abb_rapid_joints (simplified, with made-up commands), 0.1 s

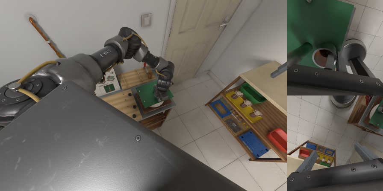R joints 131 25 -129 84 -75 38 142, 577 -290 537, 0 0 -100, 0 100 0, 110. L joints 80 14 -118 89 -59 -9 -51, 488 135 132, 0 0 -100, -58 -82 0, 8. Torso joints 915. Base. Head 32 59. Camera 108 36 815, 43 27 -86, 53 -85 0
T_ROB_R: MoveAbsJ [130.6,24.8,-129.5,84.1,-74.6,38.0,141.6], v10, fine, tool0;
T_ROB_R: g_MoveTo 110.0;
T_ROB_L: MoveAbsJ [79.6,14.3,-118.0,88.7,-59.2,-9.4,-51.0], v10, fine, tool0;
T_ROB_L: g_MoveTo 7.8;
Set_torso [915.5];
Set_base [0.0,0.0,0.0];
Set_head [32.1,59.2];

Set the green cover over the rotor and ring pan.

T_ROB_R: MoveAbsJ [130.5,24.8,-129.5,84.0,-74.6,38.0,141.5], v10, fine, tool0;
T_ROB_L: MoveAbsJ [79.6,14.2,-118.0,88.6,-59.2,-9.5,-51.0], v10, fine, tool0;
T_ROB_L: g_MoveTo 21.1;
Set_base [0.1,0.1,0.0];
Set_head [32.0,59.2];
